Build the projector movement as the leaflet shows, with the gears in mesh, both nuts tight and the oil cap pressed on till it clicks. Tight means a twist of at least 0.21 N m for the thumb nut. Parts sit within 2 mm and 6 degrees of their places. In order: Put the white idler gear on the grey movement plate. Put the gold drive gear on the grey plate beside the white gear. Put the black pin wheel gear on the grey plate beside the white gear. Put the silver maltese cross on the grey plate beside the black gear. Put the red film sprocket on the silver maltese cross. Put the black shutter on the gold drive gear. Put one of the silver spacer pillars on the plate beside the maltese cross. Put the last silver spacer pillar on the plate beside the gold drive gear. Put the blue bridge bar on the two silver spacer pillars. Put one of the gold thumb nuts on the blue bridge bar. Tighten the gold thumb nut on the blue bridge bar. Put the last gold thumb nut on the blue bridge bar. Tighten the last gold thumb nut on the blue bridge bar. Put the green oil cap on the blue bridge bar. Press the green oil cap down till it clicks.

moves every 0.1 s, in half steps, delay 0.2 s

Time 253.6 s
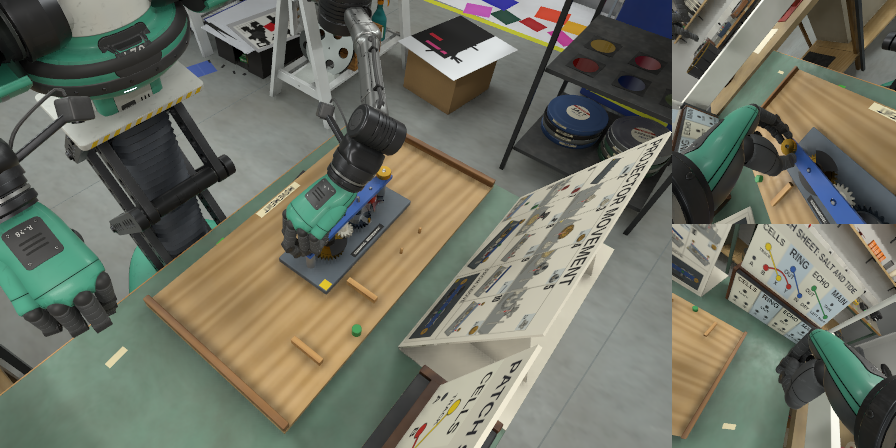C552 R439615311500600500571500430000t521544580i517548624m506544575r490540566l478538559e342595338 L491656363499600500584501555022t515474625i524436626m506436626r490460566l479461560e506604456

Lr500500497
Lm499515493r500500497l501499497
Li498516494
L499498498r500500497
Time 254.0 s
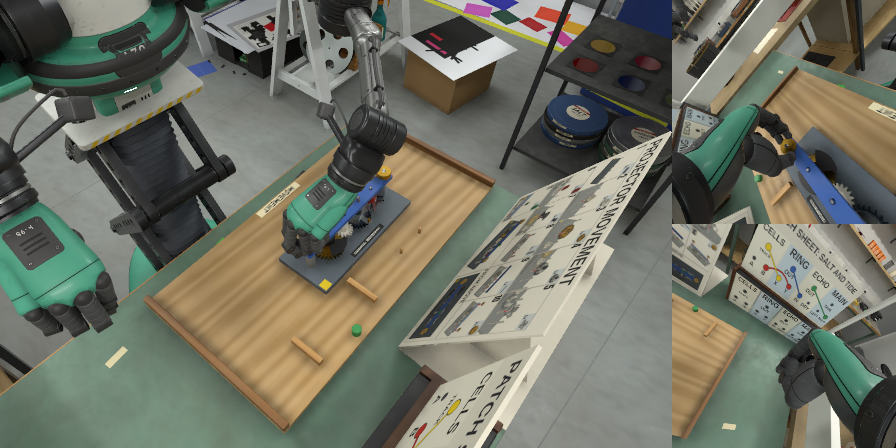C552 R440615311500600500571500430000t521544580i517548624m506544575r490540566l478538559e342595338 L491656363499600500584501555018t515471624i523437625m505437625r490460563l479461557e506604456

Lr500500497l500500498
L499498498500504500500
L499498498500510500500r500499497l500500498
L499498498500514500500
L497498500500516500500
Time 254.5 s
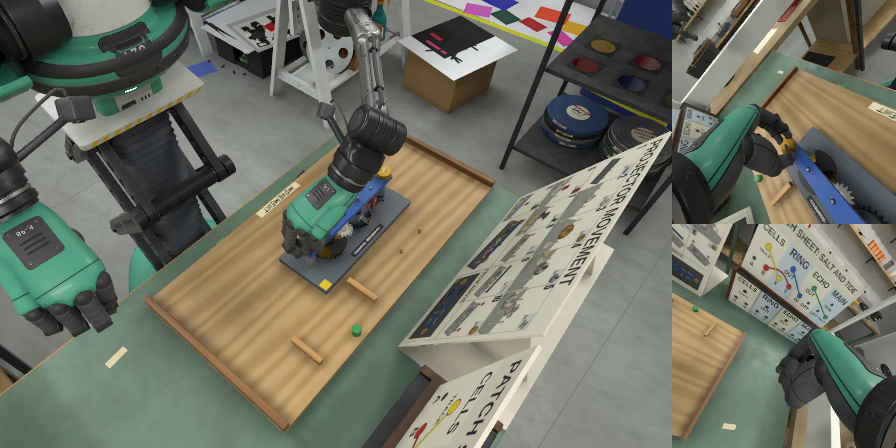C552 R440615311500600500571500430000t521544580i517548624m506544575r490540566l478538559e342595338 L491656363499600500584501554018t515471624i524437625m505437625r491460559l479460553e506604456

L497498500499518498500r499499499l500499499
L498498501500518500500
L498498501500518500500
L498498501500518500500t499469487m501513494r500499499l500499499
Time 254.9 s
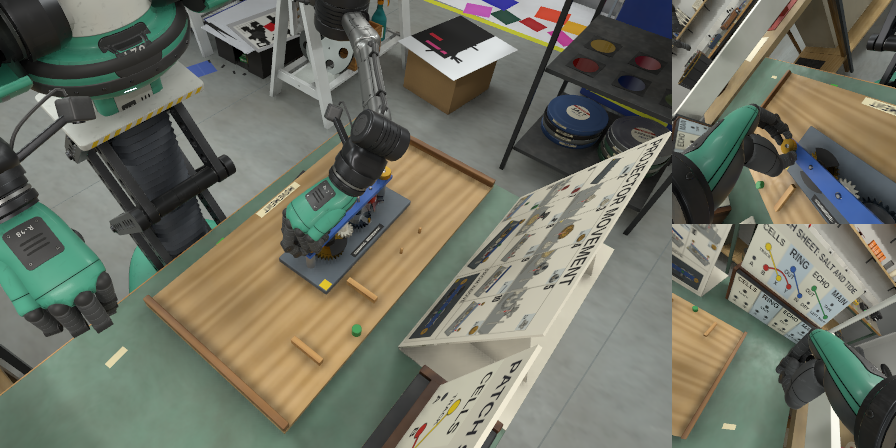C552 R440615311500600500571500430000t521544580i517548624m506544575r490540566l478538559e342595338 L491656363500600499590501544018t518471624i524437625m505438625r490459557l479460552e504605453

L498498501500518500500
L498498501500516500500
L497498503500518500500t496469487i498517494r500499500
L498498504502518499500
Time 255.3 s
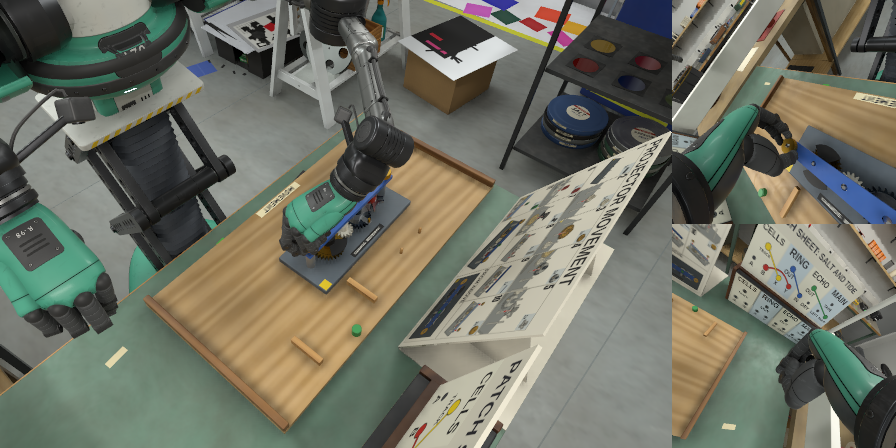C552 R440615311500600500571500430000t521544580i517548624m506544575r490540566l478538559e342595338 L491656362499600499594501533018t520471624i524436625m505439625r490458556l478458551e502605449

L498498504502518499500t493469487
L498498504500518500500
L498498501500518500500
L499498498500518500500
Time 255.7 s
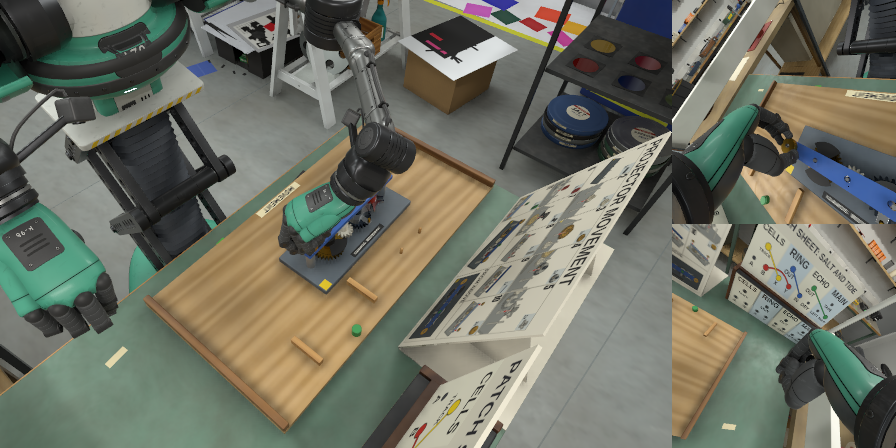C552 R440615311500600500571500430000t521544580i517548624m506544575r490540566l478538559e342595338 L491656363500600500598501522017t521470624i525437625m505438625r490457556l478458551e500605446

L499498498502518499500t493470487i497514495
L500498500500518500500
L500498500500518500500
L500498500500518500500t490470487
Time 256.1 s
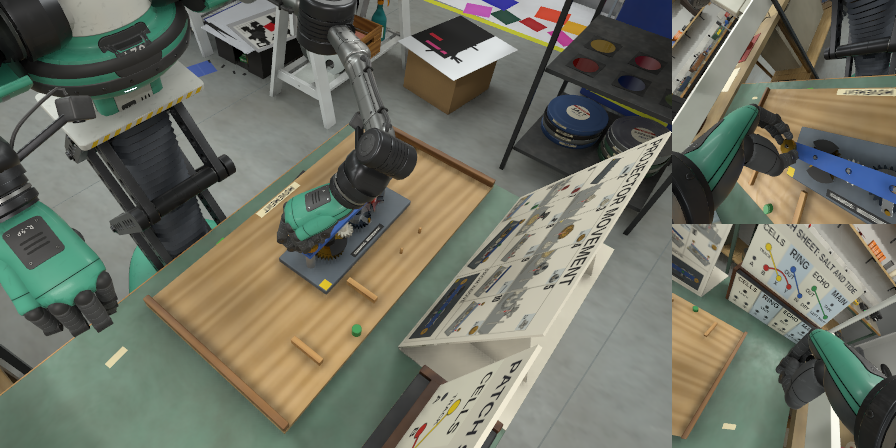C552 R440615311500600500571500430000t521544580i517548624m506544575r490540566l478538559e342595338 L491656363499600500599501510017t521470624i525438625m506438625r490457556l478458551e497605442

L499498498502516499500
hold
hold
hold
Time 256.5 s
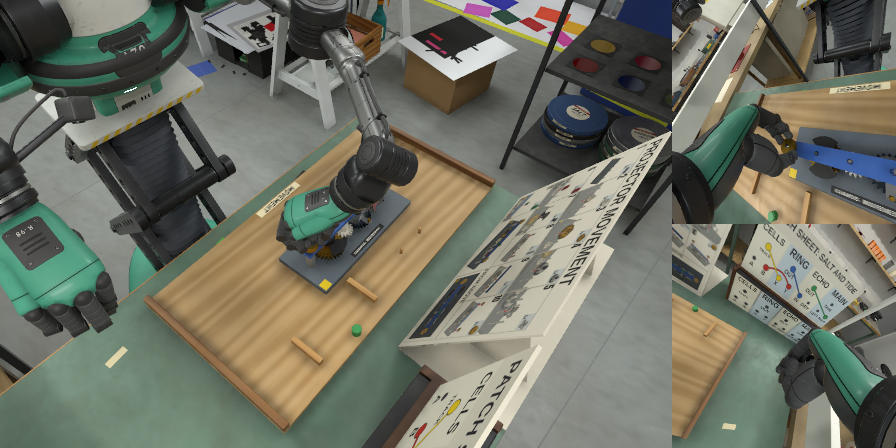C552 R440615311500600500571500430000t521544580i517548624m506544575r490540566l478538559e342595338 L491656363499600500600501499018t517471624i525437625m506437625r490457556l478458551e493604438

L498498501499508498500
L498498501499514498500
L498500501500514500500
L498498501500514500500t495469487i497517494
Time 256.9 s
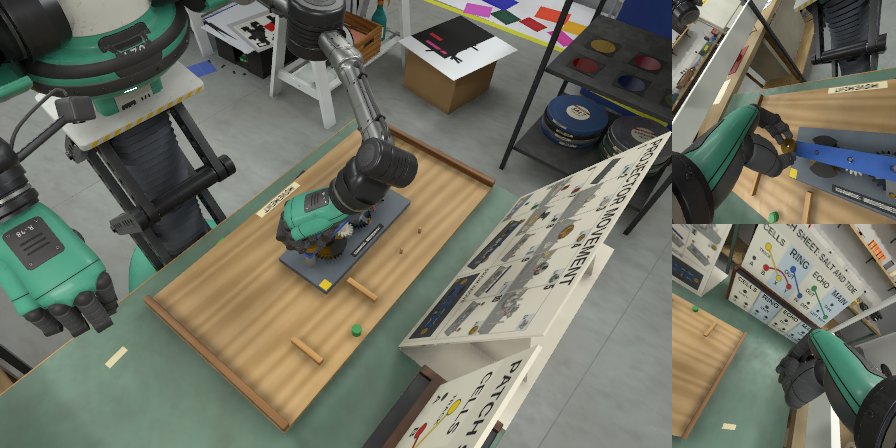C552 R440615311500600500571500430000t521544580i517548624m506544575r490540566l478538559e342595338 L491656363499600500600501496018t516471624i525437625m506438625r490457556l478458551e493604437

L498498501502516499500
L498498501502516499500
L498498501500516500500
L498500504500514500500
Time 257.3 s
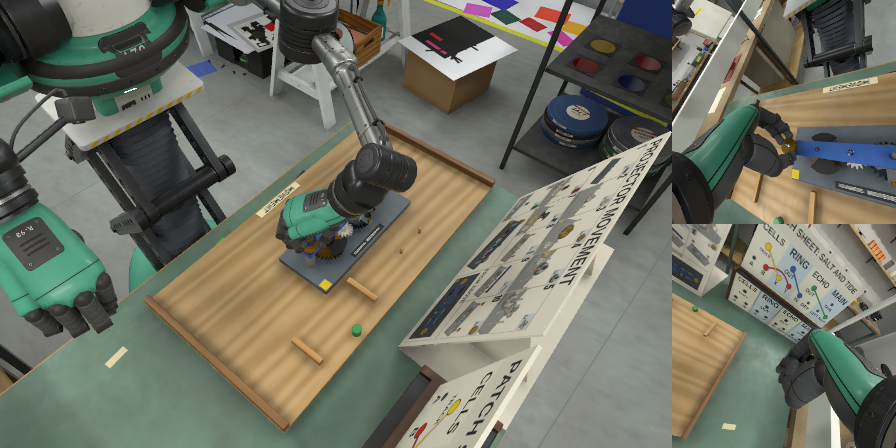C552 R440615311500600500571500430000t521544580i517548624m506544575r490540566l478538559e342595338 L491656362499600500599501487018t517471624i525437625m505438625r490457556l478458551e489604433

L498498504
L502500506502504499500t508472489i495520492m500514494
Lt513486495i496516494m499512495
L509500505i496516494
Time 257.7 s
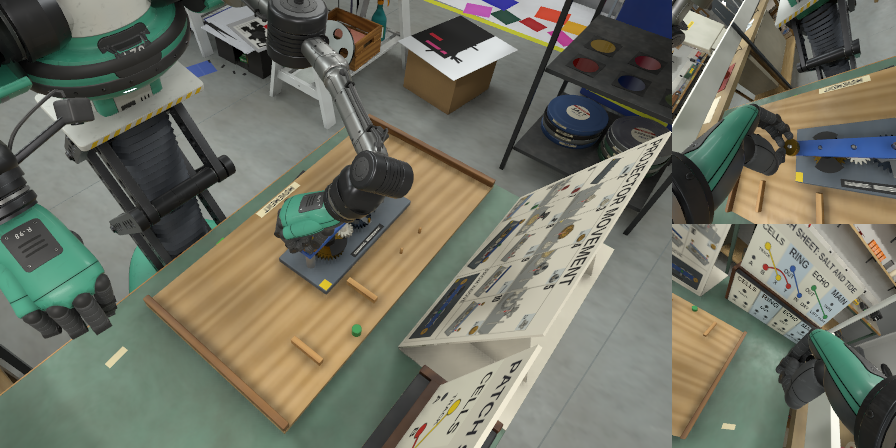C552 R439615311500600500571500429000t521544580i517548624m506544575r490540566l478538559e342595338 L490656362499600500598501479000t504452617i525440625m506444623r490457556l478458551e486603430

Lt513486495i497516494m499513494
Lt513485494i497517494m500514494
hold
Lt510495499i499510496m498507496r500501502l500501501
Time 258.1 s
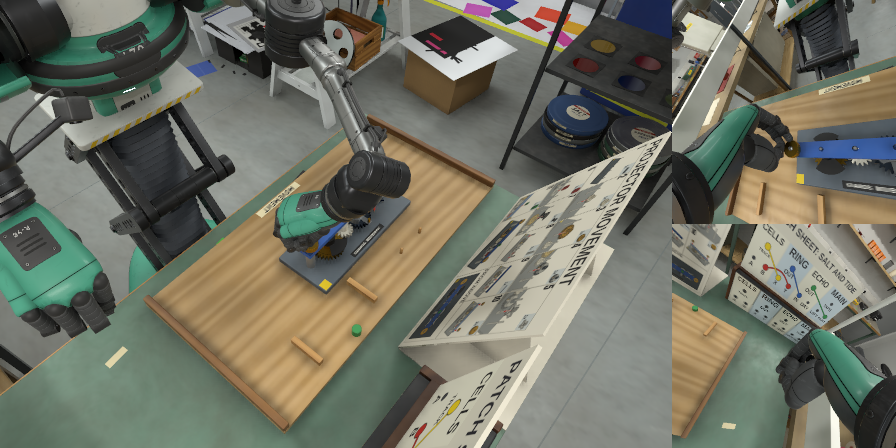C552 R439615311500600500571500430000t521544580i517548624m506544575r490540566l478538559e342595338 L489656362499600500597501478000t505451617i523441625m506444624r490457556l478458551e485603430

L512502505t509513505i500497499m498495499r500502506l501501503
Lt507525506i500489500m499487500r500502505l501502507
Lt508529507i501486501m500486501r500501507l500501505
L514502507t510531506i500489500m500490501r500501505l500501503
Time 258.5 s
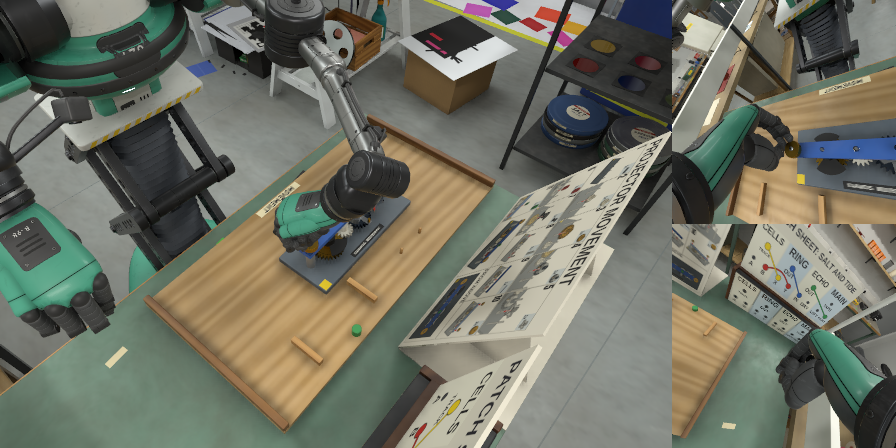C552 R439615311501600500571500430000t521544580i517548624m506544575r490540566l478538559e342595338 L489655362499600500597501478000t505451618i524441625m507442624r490458558l478459552e485603430

Lt511525504i500495500r500501503l500500502
Lt508513501i500499500r500500502
L500498500t502498500l500500502
L497492500t498492499i500501500
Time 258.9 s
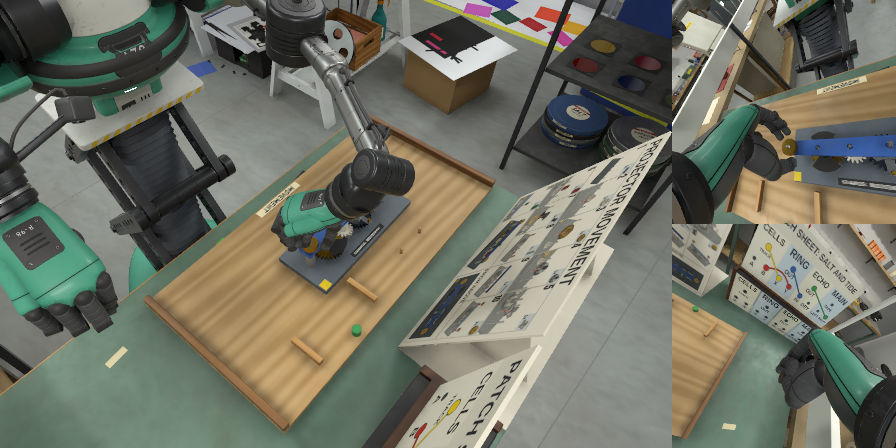C552 R440615311500600500571500430000t521544580i517548624m506544575r490540566l478538559e342595338 L491656363499600500598501478038t515482624i524428625m507429625r490460565l478461557e485603430

L500484500499498498500t497492500
L505480496499490498500
L508482491500478500500
L510488484500462500500t500499500e520492515
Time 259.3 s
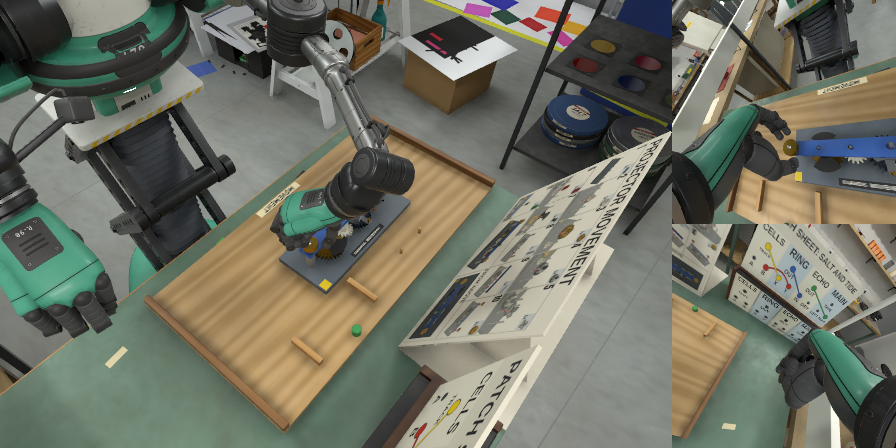C552 R439615311500600500571500430000t521544580i517548624m506544575r490540566l478538559e342595338 L491654363500600500598500479036t515480624i524428625m507429625r490460566l478461559e486602430

L515496477500446500500e532496526
L520502471500436500500e534502535
L520506468498430501500e539508541
L522508467498426501500e541508547
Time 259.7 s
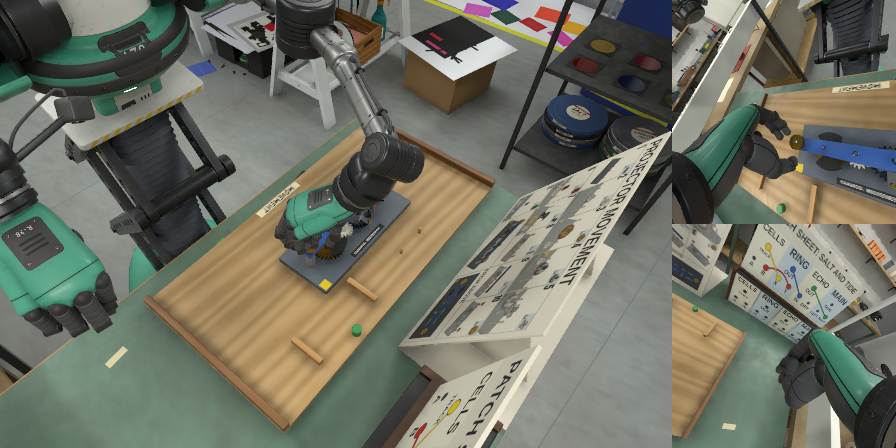C552 R440615311500600500571500430000t521544580i517548624m506544575r490540566l478538559e342595338 L493652359500600500600500504034t515478625i524429625m507429625r490460566l478461559e490601434

L523508468497426503500e539508548
L521512469497426503500e535506546
L521510469496426501500
L521512469496426501500
